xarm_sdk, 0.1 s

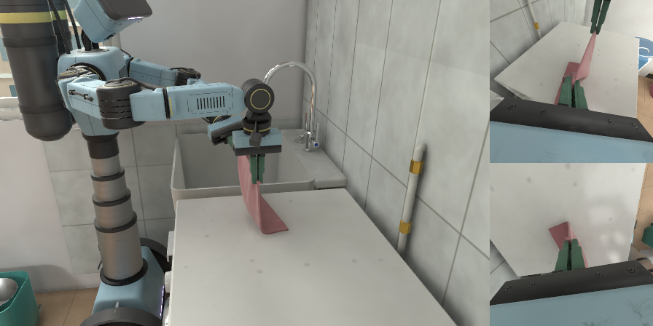R 487 -518 1016, 1 0 -100, -100 -4 -1, 4. L 473 -321 1010, 37 -80 -48, -93 -32 -19, 3. Camera 351 -1358 1427, 12 91 -40, 99 -13 -1
right.set_servo_cartesian([487.5, -517.6, 1016.3, -179.5, -0.2, -87.6])
right.set_gripper_position(29)
left.set_servo_cartesian([473.3, -321.1, 1009.9, -157.8, -59.1, -90.4])
left.set_gripper_position(21)

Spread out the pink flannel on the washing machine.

right.set_servo_cartesian([453.3, -518.9, 987.3, -179.7, 0.2, -87.6])
right.set_gripper_position(0)
left.set_servo_cartesian([440.3, -321.2, 980.6, -164.1, -56.4, -86.6])
left.set_gripper_position(0)
